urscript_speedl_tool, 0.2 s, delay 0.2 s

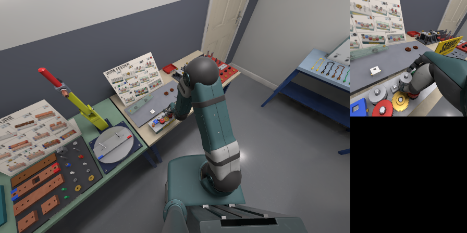R -61 728 513, -52 85 11, 21 0 98, 25, tips 15 19 124, 15 75 125, 7 44 74. Base. Head -2 57. Camera 804, 0 84 54, 100 0 0

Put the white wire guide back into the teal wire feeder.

speedl(in_tool([0.050, 0.000, -0.055, 0.01, 0.00, -0.02]), a=5)
rq_move(187)
set_thumb([0.000, 0.000, 0.000])
set_index([0.000, 0.000, 0.000])
set_middle([0.000, 0.000, 0.000])
set_base([0.000, 0.000, 0.00])
set_head([0.00, 0.00])
